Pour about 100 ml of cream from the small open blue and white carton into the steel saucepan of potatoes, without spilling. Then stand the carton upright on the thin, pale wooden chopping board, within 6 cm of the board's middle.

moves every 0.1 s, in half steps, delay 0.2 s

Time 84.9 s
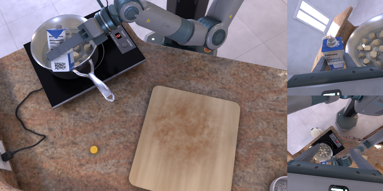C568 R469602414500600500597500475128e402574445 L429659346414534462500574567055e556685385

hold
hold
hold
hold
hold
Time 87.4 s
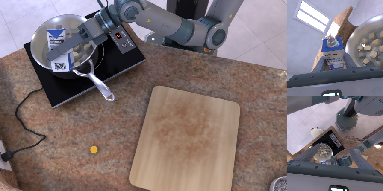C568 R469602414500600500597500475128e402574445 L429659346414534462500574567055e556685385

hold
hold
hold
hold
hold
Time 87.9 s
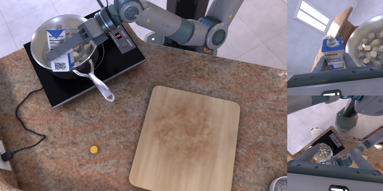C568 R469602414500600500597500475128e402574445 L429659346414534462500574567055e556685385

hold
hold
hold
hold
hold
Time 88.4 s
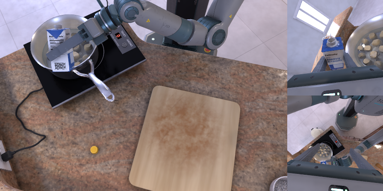C568 R469602414500600500597500475128e402574445 L429659346414534462500574567055e556685385

hold
hold
hold
hold
hold
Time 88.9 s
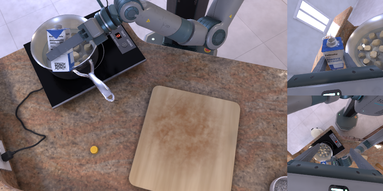C568 R469602414500600500597500475128e402574445 L429659346414534462500574567055e556685385

hold
hold
hold
hold
hold
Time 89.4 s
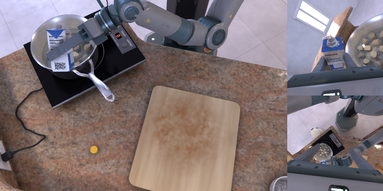C568 R469602414500600500597500475128e402574445 L429659346414534462500574567055e556685385

hold
hold
hold
hold
hold
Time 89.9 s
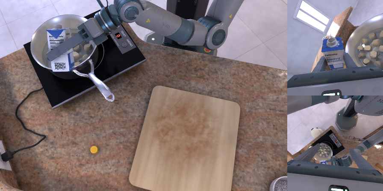C568 R469602414500600500597500475128e402574445 L429659346414534462500574567055e556685385

hold
hold
hold
hold
hold
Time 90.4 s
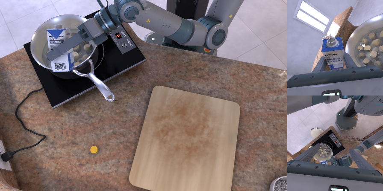C568 R469602414500600500597500475128e402574445 L429659346414534462500574567055e556685385

hold
hold
hold
hold
hold
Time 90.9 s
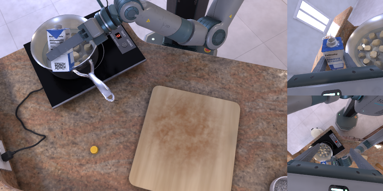C568 R469602414500600500597500475128e402574445 L429659346414534462500574567055e556685385

hold
hold
hold
hold
hold
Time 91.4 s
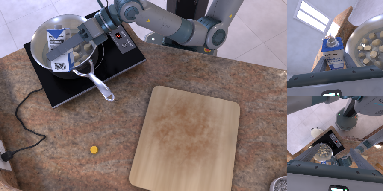C568 R469602414500600500597500475128e402574445 L429659346414534462500574567055e556685385

hold
hold
hold
hold
hold
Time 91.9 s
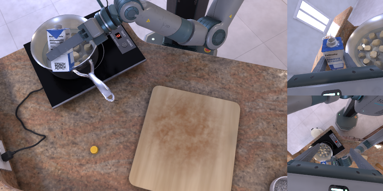C568 R469602414500600500597500475128e402574445 L429659346414534462500574567055e556685385

hold
hold
hold
hold
hold
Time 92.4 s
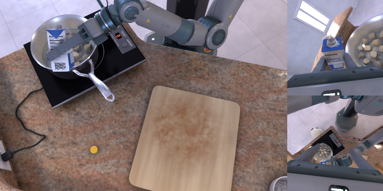C568 R469602414500600500597500475128e402574445 L429659346414534462500574567055e556685385

hold
hold
hold
hold
hold
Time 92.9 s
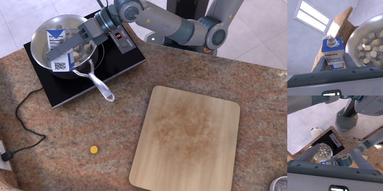C568 R469602414500600500597500475128e402574445 L429659346414534462500574567055e556685385

hold
hold
hold
hold
hold
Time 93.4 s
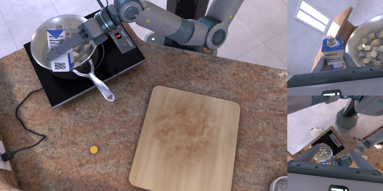C568 R469602414500600500597500475128e402574445 L429659346414534462500574567055e556685385

hold
hold
L502498496487500501500
L499498491474500500500
L500496485461500500500
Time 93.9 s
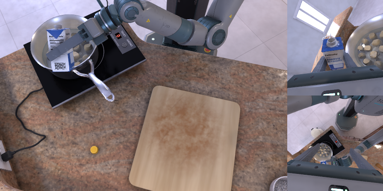C568 R469602414500600500597500475128e402574445 L429659346414534462500574567055e556685385

L501492483454500500500
L503488482450500500500e523508492
L505486485448500499500e524506491
L506484487450500500500e522506490
L504482491454500500500e518504493
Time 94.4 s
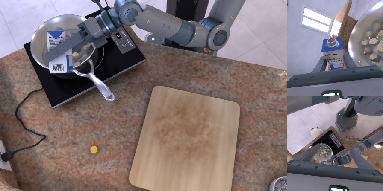C568 R469602414500600500597500475128e402574445 L428659343414524455500588548055e558686384

L504484495464500502500e513504495
L503484497473500502500e510502498
hold
L504492502491500501500
hold
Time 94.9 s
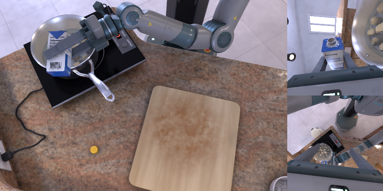C568 R469602414500600500597500475128e402575445 L428657340414510450500598521055e562688383

hold
hold
hold
hold
hold
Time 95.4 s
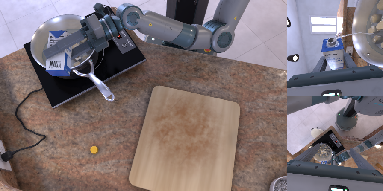C568 R469602414500600500597500475128e402574445 L428656340414508450500599517055e562688383

hold
hold
hold
L504496502
hold
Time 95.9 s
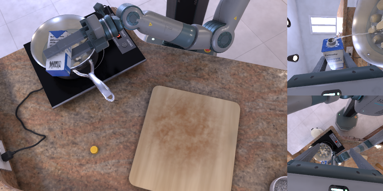C568 R469602414500600500597500475128e402574445 L428656340414508450500599517055e562688383

hold
hold
L504496502
hold
hold
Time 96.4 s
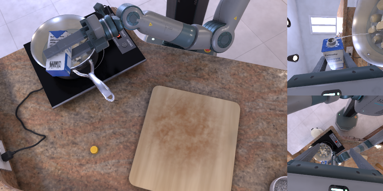C568 R469602414500600500597500475128e402574445 L428656340414508450500599517055e562688383

L504496502
hold
hold
hold
hold
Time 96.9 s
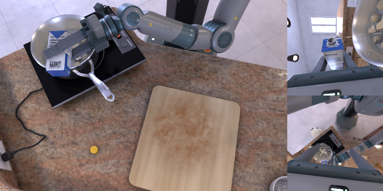C568 R469602414500600500597500475128e402574445 L428656340414508450500599517055e563688383

hold
hold
hold
hold
hold
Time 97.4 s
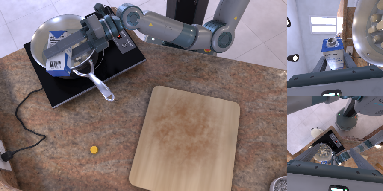C568 R469602414500600500597500475128e402574445 L428656340414508450500599517055e563688383

hold
hold
hold
hold
hold
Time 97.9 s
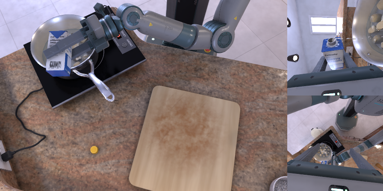C568 R469602414500600500597500475128e402574445 L428656340414508450500599517055e563688383

hold
hold
hold
hold
hold
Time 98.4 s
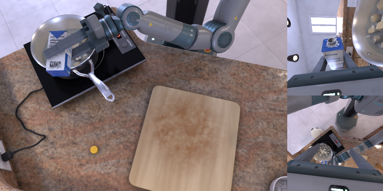C568 R469602414500600500597500475128e402574445 L428656340414508450500599517055e563688383

hold
hold
hold
hold
hold
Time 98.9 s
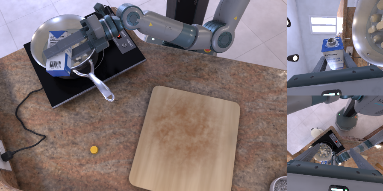C568 R469602414500600500597500475128e402574445 L428656340414508450500599517055e563688383

L503492503496500500500
L500488504491500501500
L500488504487500499500
L501488503487500499500
hold
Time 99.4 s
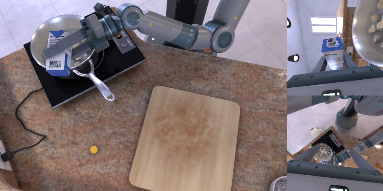C568 R469602414500600500597500475128e402574445 L428656340414507450500599515055e563688383

hold
hold
hold
hold
hold
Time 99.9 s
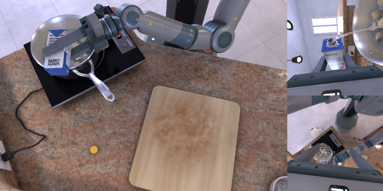C568 R469602414500600500597500475128e402574445 L428655340414505449500599510055e563688383

hold
hold
hold
hold
hold
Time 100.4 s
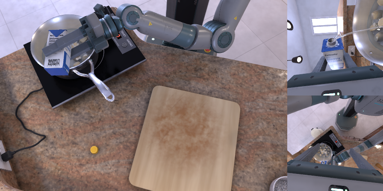C568 R469602414500600500597500475128e402574445 L428655340414505449500600510055e563688383

hold
hold
hold
hold
L503496503
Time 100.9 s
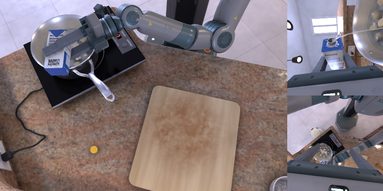C568 R469602414500600500597500475128e402574445 L428655340414505449500600510055e563688383

hold
hold
hold
L504506506513500501500
L503516508528500501500
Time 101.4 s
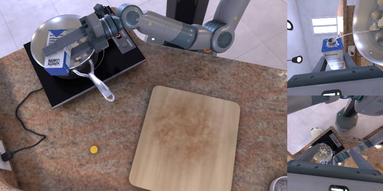C568 R469602414500600500597500475128e402574445 L428655341414505449500600510055e563688383

L504518511539500501500e489498504
L503516512543500501500e486492503
L503512514546500500500e482488501
L502510516546500500500e480488502
L502508516546500500500e479488504
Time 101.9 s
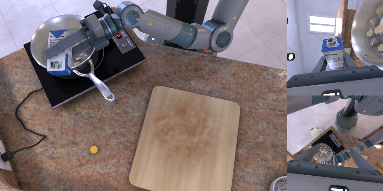C568 R469602414500600500597500475128e402574445 L428657342414513451500596526055e561688384

L501506518546500500500e477488503
L502502520548500501500e476488505
L502500520544500499500e476488505
L504498517532500501500e483492504
hold
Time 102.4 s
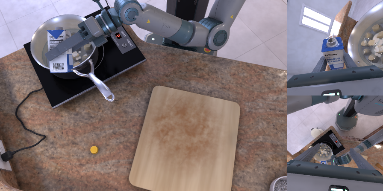C568 R469602414500600500597500475128e401574445 L428660345414528458499583555055e557686385

hold
hold
hold
hold
hold
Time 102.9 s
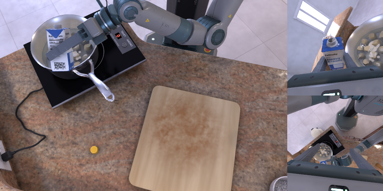C568 R469602414500600500597500475128e402574445 L428660346414533462499575567055e555685385

hold
hold
hold
hold
hold
